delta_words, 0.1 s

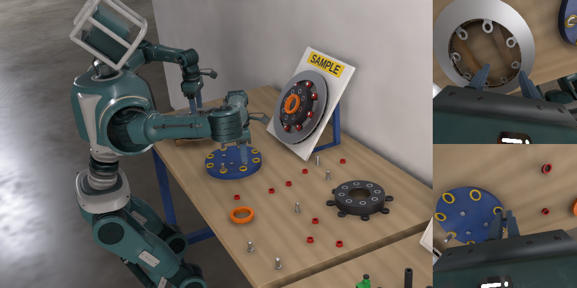R -21 886 1611, 0 100 -1, 12 -1 -99, 11. L -185 841 1962, 1 100 0, -26 0 -96, 62. Base. Camera 968, -6 45 89, 99 13 0

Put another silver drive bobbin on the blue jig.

R left 8 up 2 away 19 tipaway 1 ccw 1 close 4 L right 0 B500500500
